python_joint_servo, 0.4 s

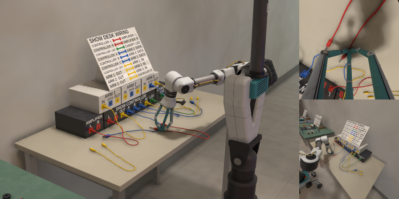R joints 66 56 -81 122 60 -80 -42, 553 -212 13, 22 4 -97, -31 95 -3, 0, tips 0 -8 200, 5 3 199, -4 3 199. Torso joints 351. Base. Camera -568 1484 940, 54 -76 -35, -81 -58 1
arm.servo_j([1.147, 0.971, -1.410, 2.122, 1.041, -1.391, -0.732])
arm.gripper.move(0.000)
arm.move_thumb(0.000, -0.008, 0.200)
arm.move_index(0.005, 0.003, 0.199)
arm.move_middle(-0.004, 0.003, 0.199)
torso.move(0.351)
base.move(0.000, 0.000, 0.000)

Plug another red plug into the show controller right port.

arm.servo_j([1.272, 0.839, -1.384, 1.945, 1.332, -1.636, -0.810])
arm.move_thumb(0.000, 0.004, 0.196)
arm.move_index(0.003, 0.002, 0.198)
arm.move_middle(-0.001, -0.001, 0.196)
